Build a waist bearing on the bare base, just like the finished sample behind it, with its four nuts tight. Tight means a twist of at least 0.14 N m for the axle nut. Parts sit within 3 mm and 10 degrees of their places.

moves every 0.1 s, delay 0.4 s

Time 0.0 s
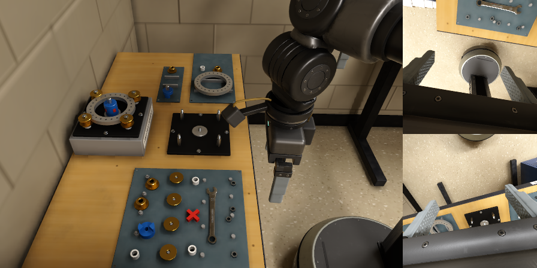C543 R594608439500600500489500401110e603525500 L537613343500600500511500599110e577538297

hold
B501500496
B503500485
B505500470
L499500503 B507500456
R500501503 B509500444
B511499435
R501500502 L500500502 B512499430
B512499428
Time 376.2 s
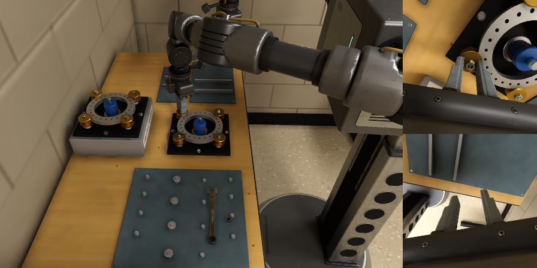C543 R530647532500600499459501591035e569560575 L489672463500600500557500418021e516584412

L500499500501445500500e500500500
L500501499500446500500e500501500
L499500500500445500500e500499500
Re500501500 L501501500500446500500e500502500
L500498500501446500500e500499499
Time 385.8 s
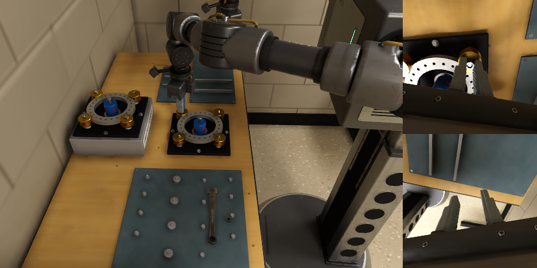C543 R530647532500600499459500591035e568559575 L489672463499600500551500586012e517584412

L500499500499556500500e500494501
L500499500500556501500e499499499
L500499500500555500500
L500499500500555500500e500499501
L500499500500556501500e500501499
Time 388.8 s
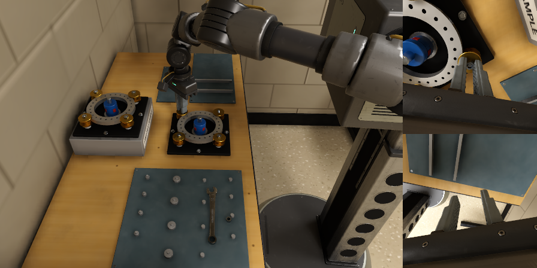C543 R530647532500600499459500591035e568559575 L489672463500600500434500575025e518576414

L500500500500457500500
L500500499500446500500
L501500499500444500500
L500500499500444501500
L500500500500444501500
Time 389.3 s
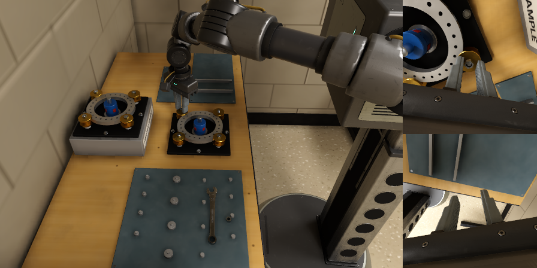C543 R530647532500600499459500591035e568559575 L489672463500600500415500552021e517578413

L501500500500444500500
L500500500501445500500e499503499
L500500500501445500500e499497499
L500499499500444500500e499497500
L501500500500443500500e500501500
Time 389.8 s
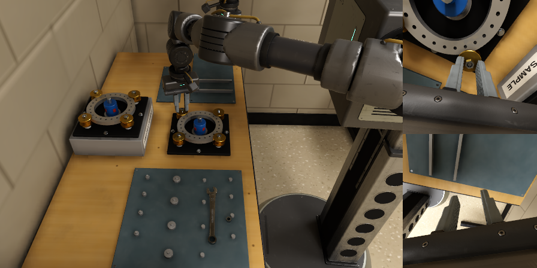C543 R530647532500600499459500591035e568559575 L489672463500600500411499455021e517584412

L501500500500444500500e500501500
L500499500500444500500e500499500
Re500499500 L500500499500444500500e500500500
L500500499500444500500e500501500
L499499500501443500500e500498500
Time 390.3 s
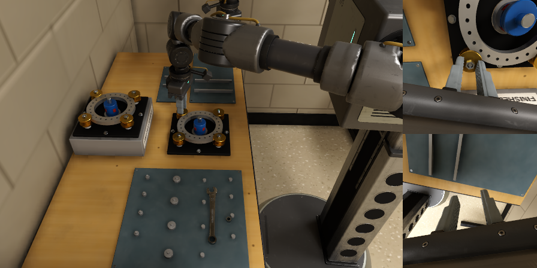C543 R530647532500600499459500591035e569559575 L489672463499600500489500401021e517584412

L501501500501443500500e500501500
L500499500500444500500e500498500
L501501499500444500500e500501501
L500500500500445500500e500501500
L499498500501444500500e500500500
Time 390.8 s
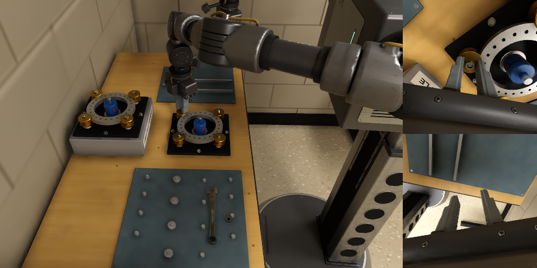C543 R530647532500600499459500591035e568558575 L489672463499600500579501438021e517583412

L501501499501444499500e500502500
Re500499500 L500499499500444500500e500498500
L501502499500445500500e500502500
L500499500500444500500e500501500
L499498500501447500500
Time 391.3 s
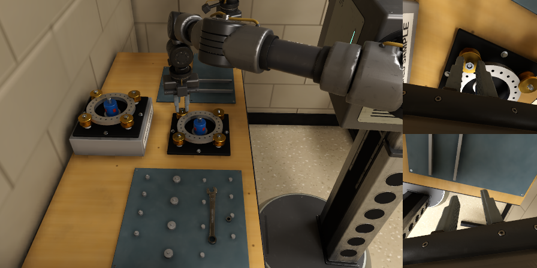C543 R530646532500600499459500591035e568558575 L489672463499600500594500534021e517584412

L501501500500466500500
L500500499500487500500
hold
hold
hold
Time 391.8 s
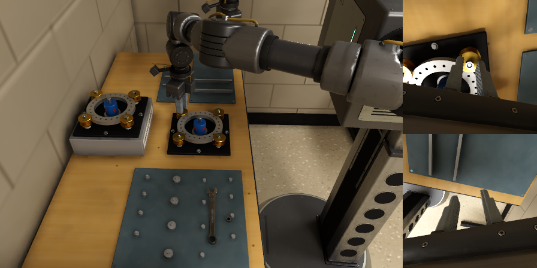C543 R530647532500600499459500591035e568558575 L489672463499600500534500594021e517585412

L500500500500500500479
hold
hold
hold
hold
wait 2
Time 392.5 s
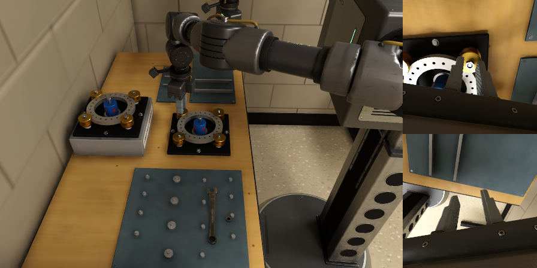C543 R530647532500600499459500591035e568558575 L489672463499600500532500595012e517586412

hold
L500500500500523500500
L500500500500545500500
L500500500500555500500e500486501
L500500500499555500500
L500500500499556500500
L500500499500556500500
L500500499500556500500e500492500
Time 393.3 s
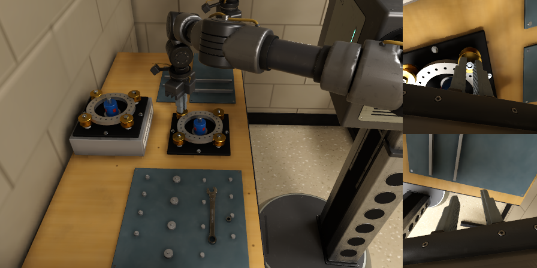C543 R530647532500600499459500591035e568558575 L489672463499600500567500574012e517583412

L500500499500556501500e500496500
Re501503500 L499499499499555501500e500499500
L499499499499556500500e500501500
Re502505500 L499499499500556500500e500502499
L499499500500556501500e500500500
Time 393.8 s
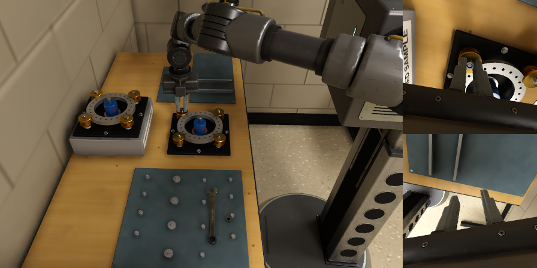C543 R530647532500600499459500591035e568558575 L489672463500600500599500483012e517578413

Re499496499 L499499500500555501500e500499501
L499499500500555501500e500499500
L499499500500556501500e499500499
Re501500500 L499499500500556500500e500498500
L499499500500556500500e500499500
